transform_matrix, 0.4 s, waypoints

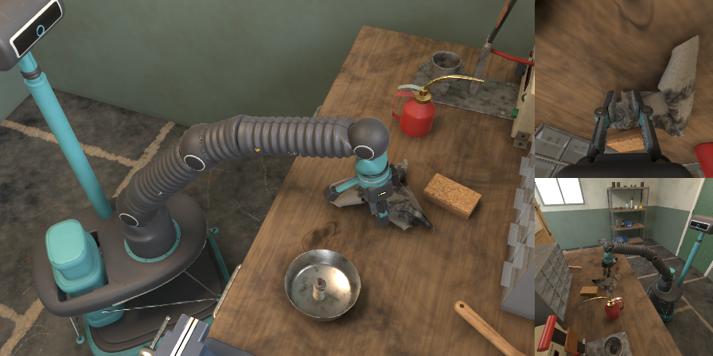R 556 -439 851, 15 -13 -98, 10 99 -12, 26. Camera 135 -962 1804, 19 59 -78, 93 -37 -5
matrix: -0.984 0.100 0.150 0.556 0.081 0.988 -0.130 -0.439 -0.161 -0.115 -0.980 0.851; gripper: 0.026

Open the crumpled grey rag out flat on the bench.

matrix: -0.985 0.106 0.134 0.557 0.091 0.989 -0.116 -0.433 -0.145 -0.103 -0.984 0.838; gripper: 0.010
